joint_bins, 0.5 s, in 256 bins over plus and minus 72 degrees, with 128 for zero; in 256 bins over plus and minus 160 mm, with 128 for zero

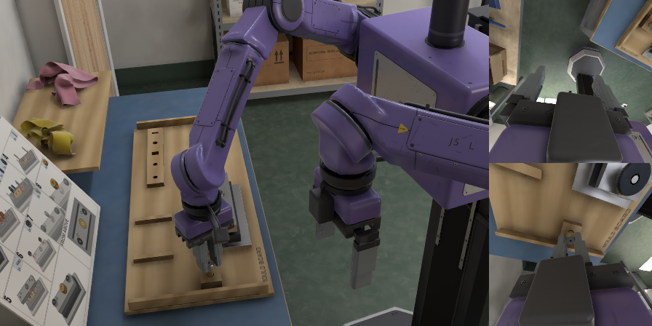R joints 124 -14 30 74 -5 -61 135, 530 22 67, 0 0 -100, -97 -24 0, 18. L joints 154 66 46 120 -24 -116 84, 401 286 269, 0 0 -100, 0 -100 0, 94. Torso joints 730. Base. Camera 707 806 837, -26 -78 -57, -94 35 -5

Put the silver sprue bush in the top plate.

130 129 128 129 129 127 128 0 128 128 128 128 128 128 128 255 128 128 128 128
